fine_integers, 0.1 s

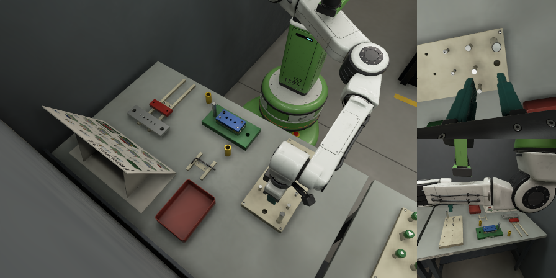R 800 312 146, -1 0 -100, 100 0 -1, 34. Base. Camera 1148 389 993, -39 -37 -85, -61 79 -6
80026,31170,14640,-22189,-22189,92,3411,0,0,0

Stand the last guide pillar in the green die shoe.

81897,34747,14197,-22165,-22195,0,3411,-10,-7,0
